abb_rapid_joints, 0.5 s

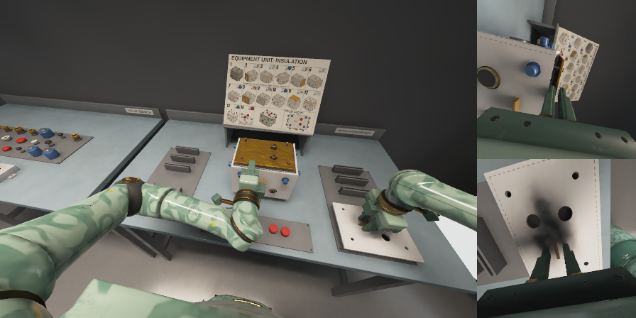R joints 63 65 -80 103 99 -89 -25, 417 -361 47, 0 -1 -100, -100 -1 0, 25. L joints 57 20 -95 116 7 -123 43, 475 33 192, 100 1 -8, 8 0 100, 8. Torso joints 392. Base. Camera 128 14 575, 69 12 -71, 18 -98 0
T_ROB_R: MoveAbsJ [63.0,65.3,-79.8,103.4,98.7,-89.4,-24.8], vmax, fine, tool0;
T_ROB_R: g_MoveTo 25.3;
T_ROB_L: MoveAbsJ [56.7,19.5,-95.4,116.2,7.2,-122.7,43.1], vmax, fine, tool0;
T_ROB_L: g_MoveTo 7.7;
Set_torso [392.0];
Set_base [0.0,0.0,0.0];

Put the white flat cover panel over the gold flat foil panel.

T_ROB_R: MoveAbsJ [63.0,65.3,-79.8,103.6,98.8,-89.5,-24.6], vmax, fine, tool0;
T_ROB_R: g_MoveTo 0.0;
T_ROB_L: MoveAbsJ [55.3,19.3,-95.4,119.5,8.1,-127.2,43.5], vmax, fine, tool0;
T_ROB_L: g_MoveTo 8.8;
Set_base [0.2,0.0,0.0];
